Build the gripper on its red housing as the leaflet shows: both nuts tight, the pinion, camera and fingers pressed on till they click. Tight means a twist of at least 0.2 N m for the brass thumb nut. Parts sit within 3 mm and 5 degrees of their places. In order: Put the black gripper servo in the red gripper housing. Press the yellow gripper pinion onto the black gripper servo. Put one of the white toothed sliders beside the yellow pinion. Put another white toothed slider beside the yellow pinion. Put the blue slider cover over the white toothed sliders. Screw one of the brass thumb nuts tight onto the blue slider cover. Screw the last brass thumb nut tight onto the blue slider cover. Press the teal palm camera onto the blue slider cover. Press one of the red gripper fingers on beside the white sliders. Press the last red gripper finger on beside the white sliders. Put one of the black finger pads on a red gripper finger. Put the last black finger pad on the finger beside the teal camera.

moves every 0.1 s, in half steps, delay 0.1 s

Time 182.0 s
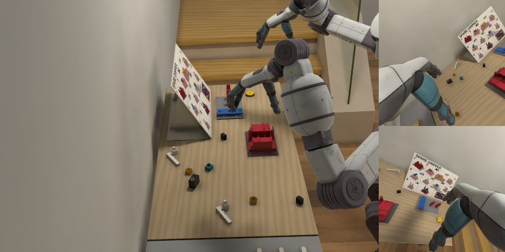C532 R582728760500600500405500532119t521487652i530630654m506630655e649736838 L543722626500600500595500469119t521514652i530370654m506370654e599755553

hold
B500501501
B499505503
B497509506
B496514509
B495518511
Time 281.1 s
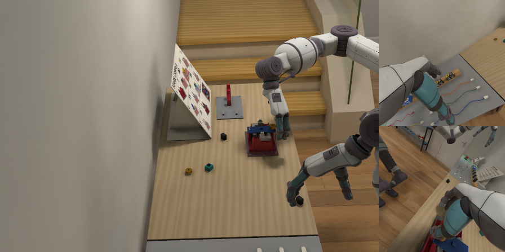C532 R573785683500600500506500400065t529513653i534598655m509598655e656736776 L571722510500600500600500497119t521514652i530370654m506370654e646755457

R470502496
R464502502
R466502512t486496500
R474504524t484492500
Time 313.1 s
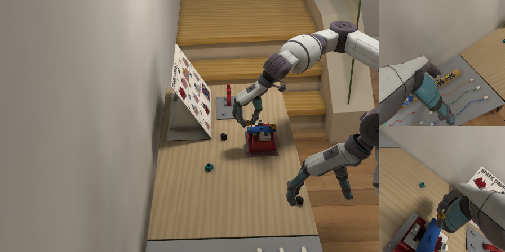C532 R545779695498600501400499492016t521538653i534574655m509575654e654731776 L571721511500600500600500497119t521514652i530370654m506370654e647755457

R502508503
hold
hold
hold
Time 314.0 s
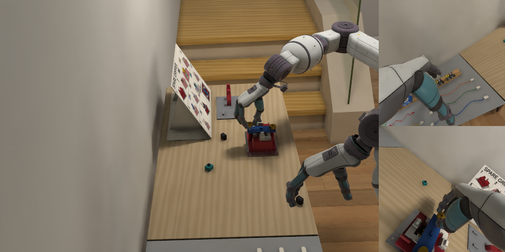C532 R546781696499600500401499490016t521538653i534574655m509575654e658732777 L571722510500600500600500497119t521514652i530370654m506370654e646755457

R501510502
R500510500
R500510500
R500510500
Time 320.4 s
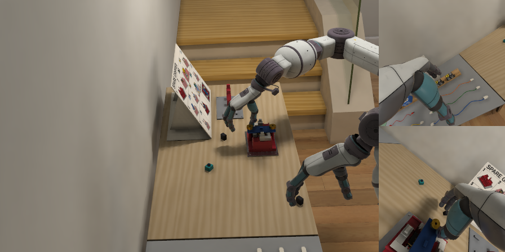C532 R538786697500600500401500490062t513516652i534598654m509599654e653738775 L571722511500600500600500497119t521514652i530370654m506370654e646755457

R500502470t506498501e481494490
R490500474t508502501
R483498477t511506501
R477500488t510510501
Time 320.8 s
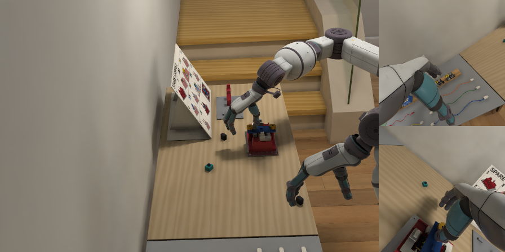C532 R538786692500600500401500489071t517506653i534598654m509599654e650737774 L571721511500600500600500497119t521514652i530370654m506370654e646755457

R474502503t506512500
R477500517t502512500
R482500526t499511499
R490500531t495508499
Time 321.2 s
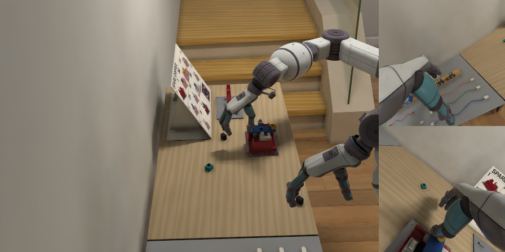C532 R534785692500600500401500490061t530516654i534598654m509599654e646738772 L571722510500600500600500497119t521514652i530370654m506370654e646755457

R496500539
R505500538t489501500
R517502530t487494501
R522504515t488487501
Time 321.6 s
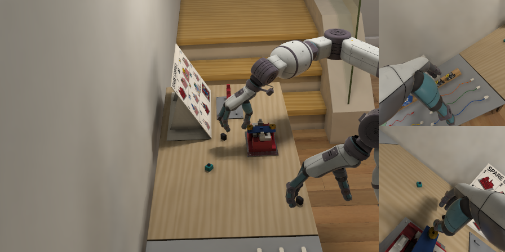C532 R533785698500600500400500490045t527533652i534598654m509599654e649738773 L571722510500600500600500497119t521514652i530370654m506370654e646755457

R525504500t491484501
R522502486t496484501
R516500475t500489500e500494500
R509500479t504493500
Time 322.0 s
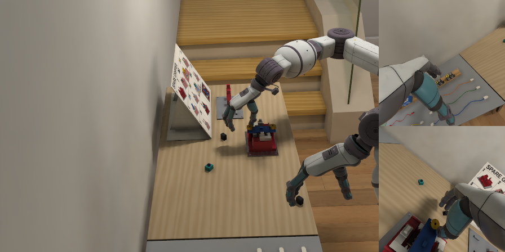C532 R538785697500600500401500490062t513516653i534598654m509599654e653738775 L571722511500600500600500497119t521514652i530370654m506370654e646755457

R503500489t506498501
Rt508501501
Rt507504501
Rt506506500
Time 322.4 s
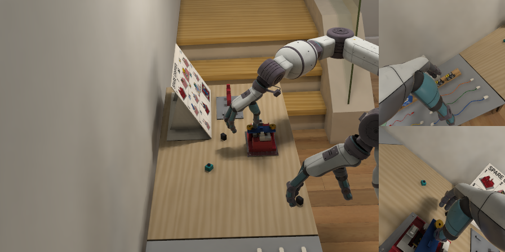C532 R539786695500600500401500489068t518510653i534598654m509599654e652737775 L571722511500600500600500497119t521514652i530370654m506370654e646755457

Rt505508500
Rt505509500
Rt504510500
Rt504511500
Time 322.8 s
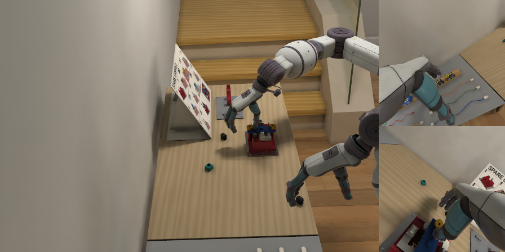C532 R539786695500600500401500489067t521511653i534598654m509599654e652737775 L571722511500600500600500497119t521514652i530370654m506370654e646755457

Rt503512500
R495498496t503513500
R493498483t503514500
R488500475t503515499
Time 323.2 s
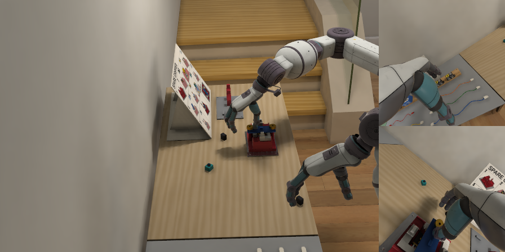C532 R540785695500600500401500489066t522512653i534598654m509599654e652737775 L571721511500600500600500497119t521514652i530370654m506370654e646755457

R482500476t503516499
R478500485t500515499
R477500499t498510499
R480500509t497499500
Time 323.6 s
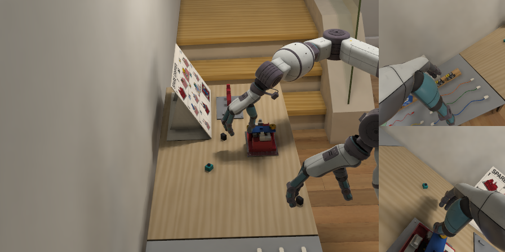C532 R536785690500600500401500490051t525527653i534598654m509599654e647738772 L571722510500600500600500497119t521514652i530370654m506370654e646755457

R483500519t497492500
R487500526t497490501
R494502531t495489500
R505502534t493488500
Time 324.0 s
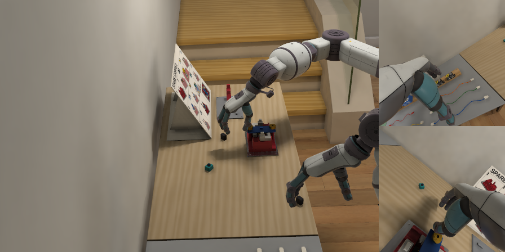C532 R532785694500600500401500490052t526526653i534598654m509599654e646738772 L571722510500600500600500497119t521514652i530370654m506370654e646755457

R517504530t492486500
R525506520t492483501e526494513
R528506505t496482501
R526502490t500487500
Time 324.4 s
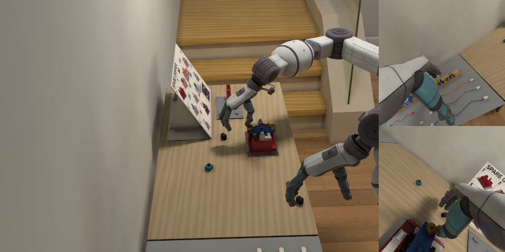C532 R535786699500600500401500490062t517516653i534598654m509599654e651738774 L571722511500600500600500497119t521514652i530370654m506370654e646755457

R519500480t502495500
R511500475t504505500
R502500471t504509500
R495500471t504510500
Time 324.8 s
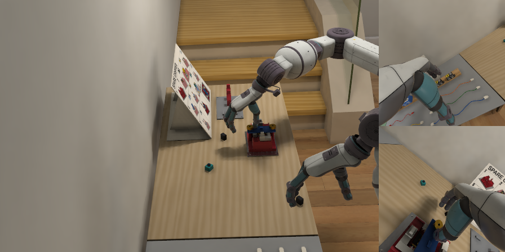C532 R539786695500600500401500490069t518509653i534598654m509599654e652738775 L571722511500600500600500497119t521514652i530370654m506370654e646755457

R487500477t504511500
R478500485t503512500
R474500498t501513500
R476502511t499511500
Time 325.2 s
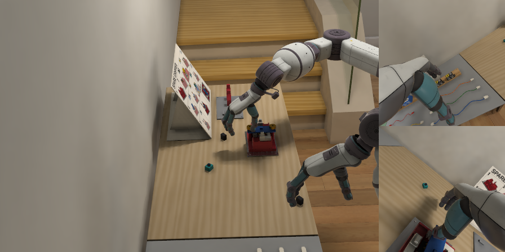C532 R536785690500600500401500490063t524515653i534598654m509599654e647738772 L571722510500600500600500497119t521514652i530370654m506370654e646755457

R480500522t497508500
R487500530t495505500e507494505
R496500534t492501500e517492511
R502500533t491496500
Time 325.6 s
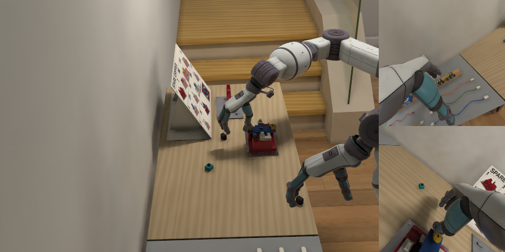C532 R533785694500600500400500490050t527528653i534598654m509599654e646738772 L571722510500600500600500497119t521514652i530370654m506370654e646755457

R513502527t491491500
R521504518t494489500
R524504505t497488500
R524502494t500488500
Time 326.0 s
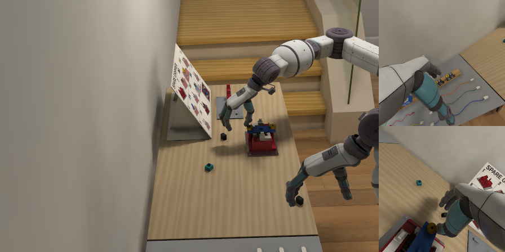C532 R535785699500600500401500490054t517524653i534598654m509599654e651737774 L571722511500600500600500497119t521514652i530370654m506370654e646755457

R517500481t502491500
R510500472t505493501
R504500466t507497501
R496498468t509502501
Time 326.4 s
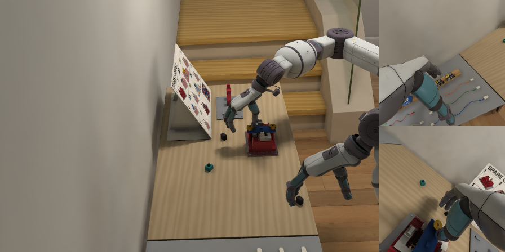C532 R539785695500600500401500489068t513510652i534598654m509599654e652738775 L571721511500600500600500497119t521514652i530370654m506370654e646755457

R486498476t509506501
R480500484t506509501
R476500497t503510500
R477500508t501509500
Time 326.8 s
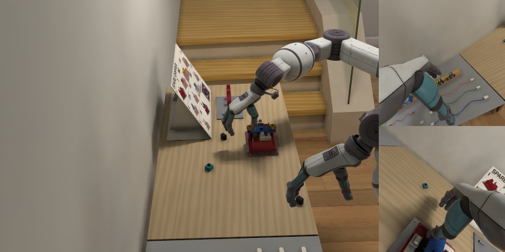C532 R536785690500600500401500490065t525513654i534598654m509599654e647738772 L571722510500600500600500497119t521514652i530370654m506370654e646755457

R481500520t498507499e500494500
R487500526t496505500
R493500533t492505499
R501500538t490504500
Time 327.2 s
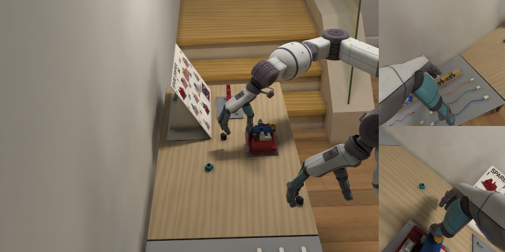C532 R533785693500600500400500490060t534518653i534598654m509599654e646737772 L571722510500600500600500497119t521514652i530370654m506370654e646755457

R508502539
R515502535t481501500
R516502532t476497500
R517502531t472492500
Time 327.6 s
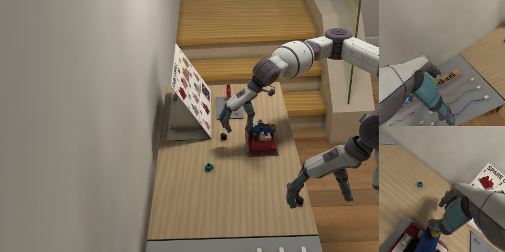C532 R535785696500600499400500492050t544528652i534598654m509599654e650738773 L571722510500600500600500497119t521514652i530370654m506370654e646755456

R530502525t469488501
R544500517t465483501
R552500508t462476501
R554500502t469485503i500498500m500498500e531492515
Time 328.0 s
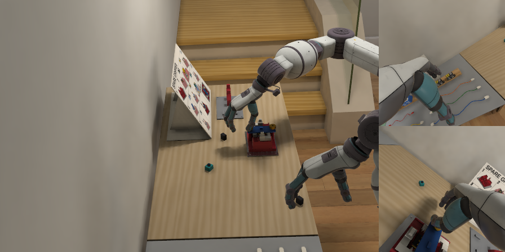C532 R540784695499600499400499492038t541540650i534598654m509599654e653738775 L570722510500600500600500497119t521514652i530370654m506370654e646755457

R537510509t482494502i500495500m500495500
Rt506501501
R497504495i500495500m500495500
Ri500495500m500495500
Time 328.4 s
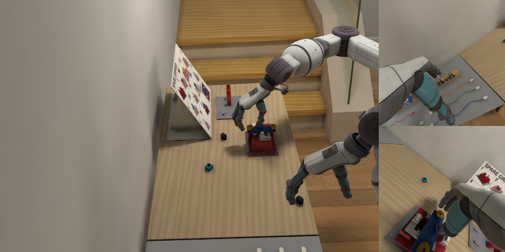C532 R547785697499600500400499490049t519524653i534594654m509594654e658737778 L571721512500600500600500496119t521514652i530370654m506370654e646755457

Rt503498500i500495500m500495500
Ri500495500m500495500
Ri500495500m500495500
Ri500495500m500495500
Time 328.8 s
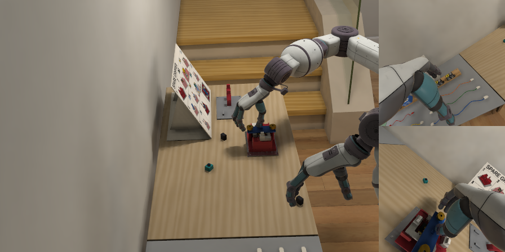C532 R546785696500600500401500489044t519523653i534587654m509588654e657737777 L571721511500600500600500497119t521514652i530370654m506370654e646755457

Ri500495500m500495500
Ri500495500m500495500
R502502499i500495500m500495500
Ri500495500m500495500
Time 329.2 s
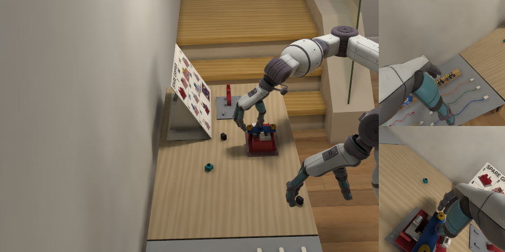C532 R546785696500600500401500489038t519523653i534581655m509582654e657737777 L571722511500600500600500497119t521514652i530370654m506370654e646755457

Ri500495500m500495500
Ri500495500m500495500
Ri500499500m500495500
Ri500501500m500495500
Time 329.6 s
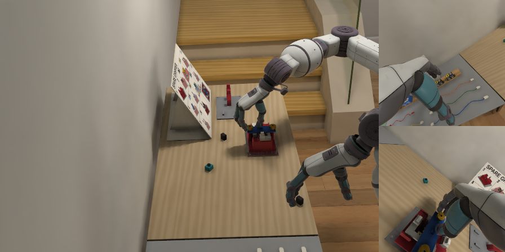C532 R546785696500600500401500489032t519523653i534576655m509575655e657737777 L571722511500600500600500497119t521514652i530370654m506370654e646755457

Rt503507500i499497499m500498499
Rt504518498i499491498m500494497
Rt505530493i498485495m499489493
Rt505533490i497483493m499485492
Rt503524492i497484494
